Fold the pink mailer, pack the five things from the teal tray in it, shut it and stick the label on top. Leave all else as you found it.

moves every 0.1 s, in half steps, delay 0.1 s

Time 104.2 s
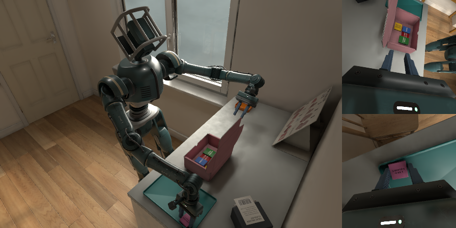C536 R511729368488598487433501575044e458662418 L588681487448571452424487564030e572656572

R506500498499500498490
R502500499499500498490
R500500500499500498490
hold
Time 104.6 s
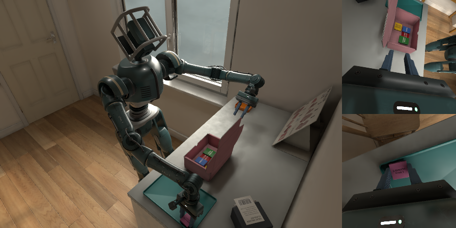C536 R511729368489599487433503574043e458662418 L588681487448571452424487564030e572656572

R500500500
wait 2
R500476500
R500450503500496500500
R500432521501478502500e458474473
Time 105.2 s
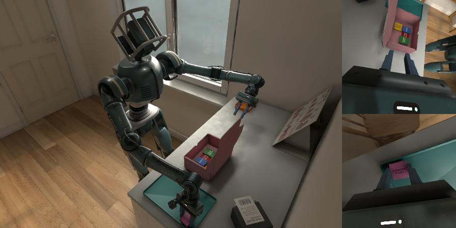C536 R511726368489598486433503574043e457661418 L588681487448571452424487564030e572656572

R498430547501458502500
R496436572501446502500
R493448590501442502500
R498456602503440503500
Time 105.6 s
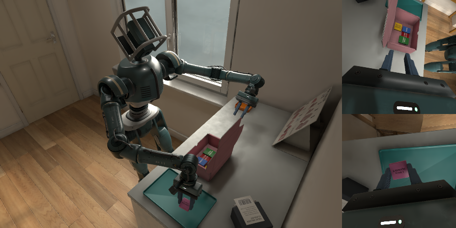C536 R511711379494598483413503550043e445657411 L588680487448571452424487564030e572656572

R505462604503440503500
R517466604503440503500
R527472603501440502500e514494501
R542480601501440502500e531492505
